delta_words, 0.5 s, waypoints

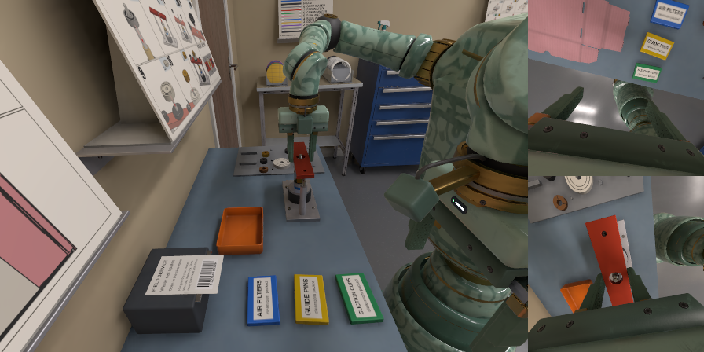R 80 295 564, 0 100 0, 100 0 0, 39. L 183 247 168, 0 100 0, -1 0 100, 110. Base. Camera 434, -2 53 85, 100 4 0

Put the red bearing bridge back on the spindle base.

R down 8 near 1 close 10 L right 0 B500500500
